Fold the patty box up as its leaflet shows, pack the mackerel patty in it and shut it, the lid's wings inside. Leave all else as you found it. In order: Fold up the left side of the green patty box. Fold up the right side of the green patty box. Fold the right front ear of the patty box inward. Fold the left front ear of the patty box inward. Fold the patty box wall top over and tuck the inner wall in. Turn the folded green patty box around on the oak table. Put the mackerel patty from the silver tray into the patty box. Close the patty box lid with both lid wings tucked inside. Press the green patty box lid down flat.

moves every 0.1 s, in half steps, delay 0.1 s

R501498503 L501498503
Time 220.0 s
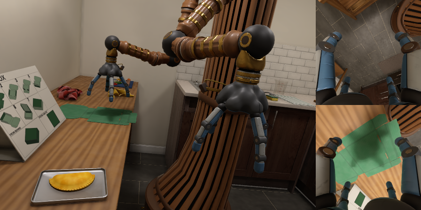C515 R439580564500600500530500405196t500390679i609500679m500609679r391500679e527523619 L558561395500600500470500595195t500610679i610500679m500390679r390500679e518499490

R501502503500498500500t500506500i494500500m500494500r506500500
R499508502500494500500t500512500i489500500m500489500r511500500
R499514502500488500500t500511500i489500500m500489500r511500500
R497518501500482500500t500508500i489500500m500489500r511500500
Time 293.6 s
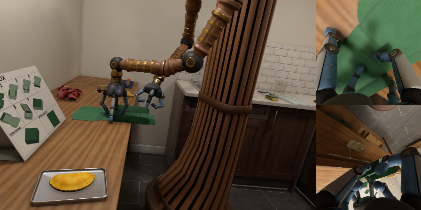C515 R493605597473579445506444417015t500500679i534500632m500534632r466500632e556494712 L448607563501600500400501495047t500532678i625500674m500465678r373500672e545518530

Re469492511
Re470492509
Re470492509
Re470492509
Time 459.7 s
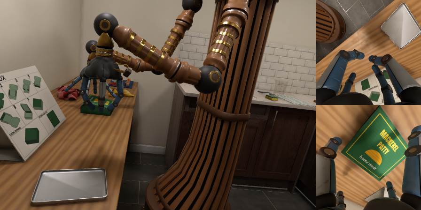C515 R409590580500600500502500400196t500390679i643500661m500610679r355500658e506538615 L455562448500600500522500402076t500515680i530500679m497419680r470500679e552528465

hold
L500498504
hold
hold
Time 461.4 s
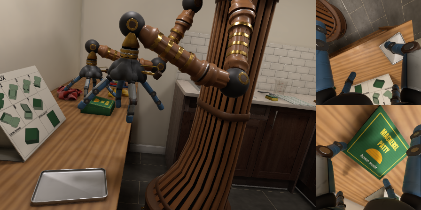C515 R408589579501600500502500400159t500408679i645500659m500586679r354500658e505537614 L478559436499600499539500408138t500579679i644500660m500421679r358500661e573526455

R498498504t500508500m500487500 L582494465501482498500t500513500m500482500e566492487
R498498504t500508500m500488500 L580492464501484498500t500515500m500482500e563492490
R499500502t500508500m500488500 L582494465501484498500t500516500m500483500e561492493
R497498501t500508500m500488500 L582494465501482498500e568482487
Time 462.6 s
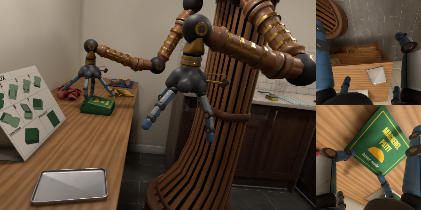C515 R406589580501600500502500400099t500437679i641500662m500556678r355500658e503536614 L525557415499600499569500427195t500609679i645500658m500391678r355500658e626501439

Rt500503500i503500497m500504500r499500499 L525494491500494500500e534396445
R501498503i505500496 L527494492502496501500e527404455
R499498502r498500498 L530494491502494501500e525402461
L533494488502492501500e523388460
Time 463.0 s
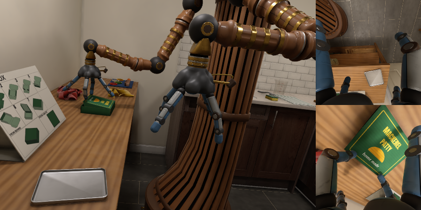C515 R406589580501600500502500400099t500440678i643500661m500558678r356500659e503536614 L530557413500600499571500430195t500609679i645500658m500391678r355500658e632484431

R499498502 L531494487502494501500e517394466
Rr497500497 L518494493
L506496500
hold
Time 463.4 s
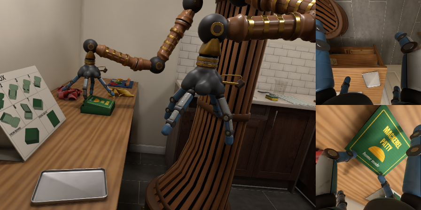C515 R405589580501600500502500400099t500440679i645500659m500559678r356500660e503536614 L535556410500600500574500433195t500609679i645500658m500391678r355500658e636465425

hold
R501500503
R501502503
R503504503
R501504503
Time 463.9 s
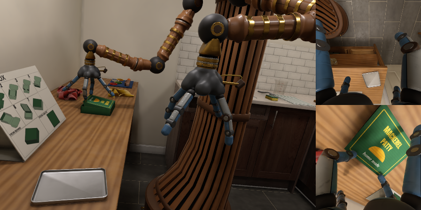C515 R405589580500600500502500400099t500440679i645500659m500559678r356500660e503536614 L535557410500600500574500433195t500609679i645500658m500391678r355500658e636465425

R501506503
R501506503
R501506503
R501506503m500501501
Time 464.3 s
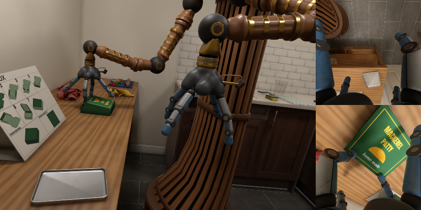C515 R405591580501600500502500400099t500440678i645500659m500559678r356500660e503536614 L535556410500600500574500433195t500609679i645500658m500391678r355500658e636465425

R501508503
R502508501
R502508501m499501500
R501508503
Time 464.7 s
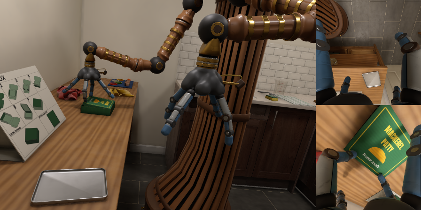C515 R405592580500600500502499400099t500440679i645500659m500559679r356500660e503536614 L535557410500600500574500433195t500609679i645500658m500391678r355500658e636465425

R501508503
R501506503
R501506503m500501501
R501508503
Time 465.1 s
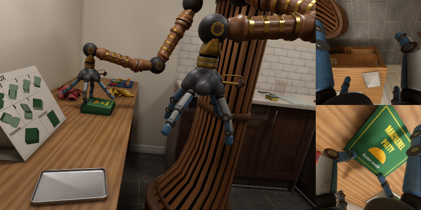C515 R405594580501600499502499400100t500440679i645500659m500560679r356500660e503536614 L535557410500600500574500433195t500609679i645500658m500391678r355500658e636465425

R501508503
hold
R502502505
hold
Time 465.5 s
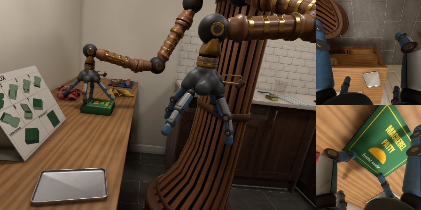C515 R405596580500600499502499400100t500440679i645500659m500560679r356500660e503536614 L535557410500600500574500433195t500609679i645500658m500391678r355500658e636465425

hold
Rm501500499
hold
R502500501
hold
R502500501
R501502503
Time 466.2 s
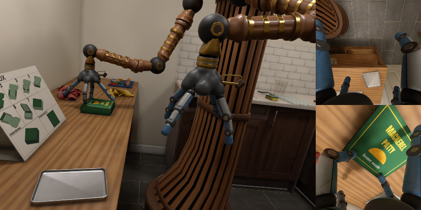C515 R405596580500600500502500400100t500440679i645500659m500560678r356500660e503537614 L535556410500600500574500433195t500609679i645500658m500391678r355500658e636465425

R501502503m500500501
R501502503
R501502503
Rm499500500
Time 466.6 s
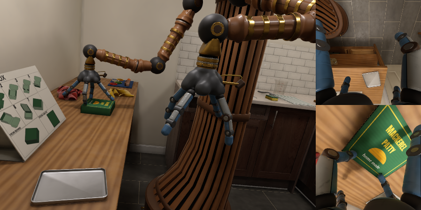C515 R405597580500600500502500400100t500440679i645500659m500560679r356500660e503537614 L535557410500600500574500433195t500609679i645500658m500391678r355500658e636465425

hold
hold
R501494503
R501486503
R500472504
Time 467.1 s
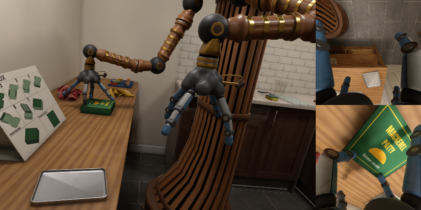C515 R405595580500600500502500400100t500440679i645500659m500560679r356500660e503537614 L535557410500600500574500433195t500609679i645500658m500391678r355500658e636465425

R502462505
R504448506
R505444509
R504462506
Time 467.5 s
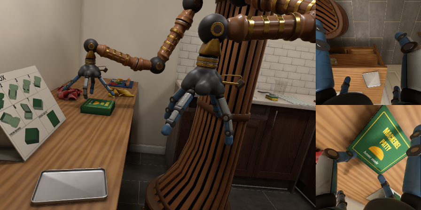C515 R406587581500600499502499400100t500440679i645500659m499560679r356500660e503536614 L535557410500600500574500433195t500609679i645500658m500391678r355500658e636465425

hold
R501498503
hold
hold
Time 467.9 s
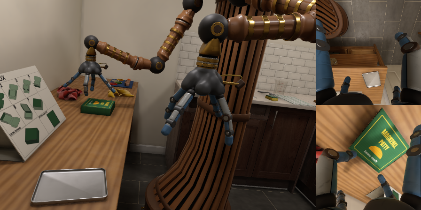C515 R406584581500600500502500400100t500440679i645500659m499560679r356500660e502536614 L535557410500600500574500433195t500609679i645500658m500391678r355500658e636465425

hold
R504478510501500503500t500494500m501506500
R506456518500500506500t500489500m501511500
R511450524500500506500t500484500m500516500
R515452530500500504500t500483500m500518500
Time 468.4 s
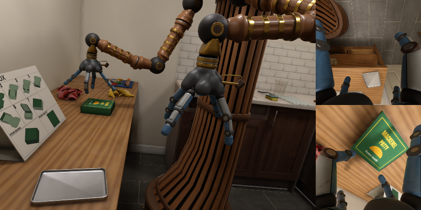C515 R407578583497600499502500400115t500432679i645500659m500567679r356500660e504537616 L535557410500600500574500433195t500609679i645500658m500391678r355500658e636465425

R518454536500500504500t500483500m500518499
R516456539500500506500t500483500m500518499e515506500
R509466530500500504500t500483500m500518500e515502476
R506480518t500484500m500518500e511496457 Le495494496
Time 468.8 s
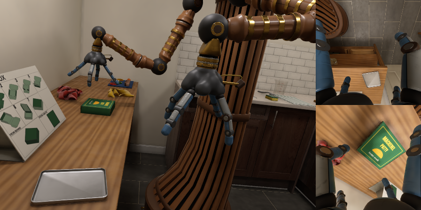C515 R409569590493600499502499400154t500413679i645500659m500586679r356500660e507539617 L535556410500600500574500433195t500609679i645500658m500391678r355500658e636465425

R508492512t500485500m500517500e514494452
R510496513t500491501m500511500e516496457
R507494514502500501500t500495501e511496463
R505492513t500495499e509494467
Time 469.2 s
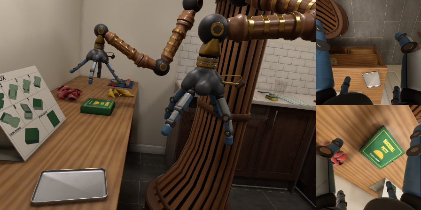C515 R411566593492600499502499400196t500393679i645500659m500609679r356500660e511538607 L535557410500600500574500433195t500609679i645500658m500391678r355500658e636465425

R507492514t500498499e508494471
R507492514499502502500e507496477
R505492513
R506488516502500501500e504496480
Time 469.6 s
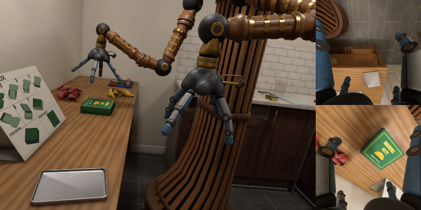C515 R412564596491600499502499400196t500390679i645500659m500610679r356500660e513537603 L535557410500600500574500433195t500609679i645500658m500391678r355500658e636465425

R515480532501500503500e513490460
R522472546500500504500e519488449
R528470562502500505500e519488454
R532470574502500505500e513488458
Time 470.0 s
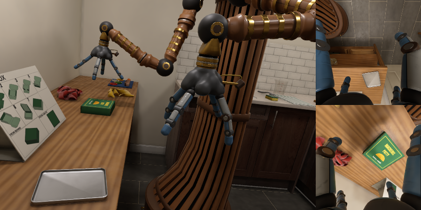C515 R414560602489599499502499400196t500390679i645500659m500610679r356500660e516536597 L535557410500600500574500433195t500609679i645500658m500391678r355500658e636465425

R534472584500500504500e510488465
R535474586500500504500e505490472
R539480592502502505500e505494483
R541488598502502505500e502498494
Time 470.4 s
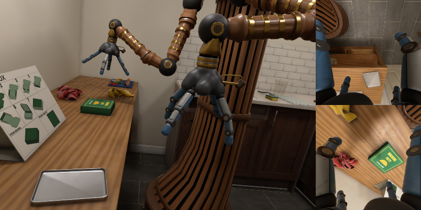C515 R421554619484599498502499400196t500390679i645500659m500610679r356500660e519534590 L535556410500600500574500433195t500609679i645500658m500391678r355500658e636465425

R536492589503500503500e496494490
R528496573501500503500e485482474
R516498544e486482472
R507498518
